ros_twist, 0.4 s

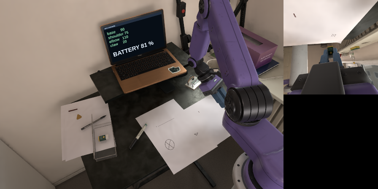R 312 -203 76, -70 -23 -68, 31 -95 0, 18. Camera -29 309 737, 63 -27 -73, -48 -87 -9

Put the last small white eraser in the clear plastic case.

twist: {linear: {x: 0.004, y: 0.021, z: 0.004}, angular: {x: 0.02, y: -0.05, z: 0.04}}
gripper: {position: 0.012}
